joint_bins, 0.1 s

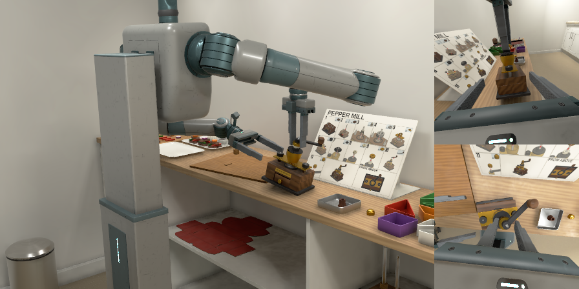R joints 72 34 -81 117 76 -95 86, 512 -118 188, 0 2 -100, -8 -100 -2, 45. L joints 24 42 -53 108 103 -33 115, 504 22 127, 17 -94 -29, -98 -17 0, 128. Torso joints 880. Base. Camera -842 -1400 607, 59 78 -22, 79 -61 -3

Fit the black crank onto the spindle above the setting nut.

128 128 128 128 128 128 128 87 128 128 127 128 129 129 126 255 128 128 128 128
